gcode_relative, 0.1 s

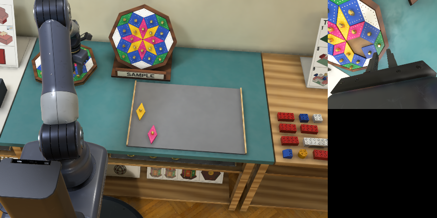R 565 85 75, 0 1 -100, -38 -92 -1, 26. Base. Camera -560 -291 1296, 61 0 -79, 5 -100 4

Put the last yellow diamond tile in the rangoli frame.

G91 G1 X-11.2 Y-21.7 Z0.2 A-0.1 B0.1 C0.2 S26.0
